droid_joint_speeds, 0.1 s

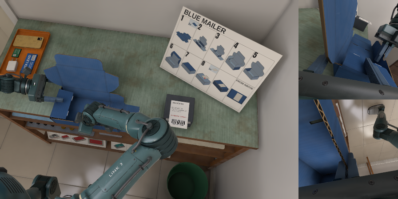R joints 94 36 -128 108 96 -32 -31, 398 -83 35, -1 43 -90, -100 -5 -1, 3. L joints 77 35 -120 77 25 36 -126, 515 37 73, 17 -94 -28, -96 -22 14, 80. Torso joints 415. Base. Camera 156 -402 984, 40 7 -92, 19 -98 1

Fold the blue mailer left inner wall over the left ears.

[0.00, 0.00, 0.00, 0.00, 0.00, 0.00, 0.00, 1.00, -0.04, 0.14, 0.12, 0.25, 0.06, -0.40, -0.15, 0.25, 0.000, 0.000, 0.000, 0.00]
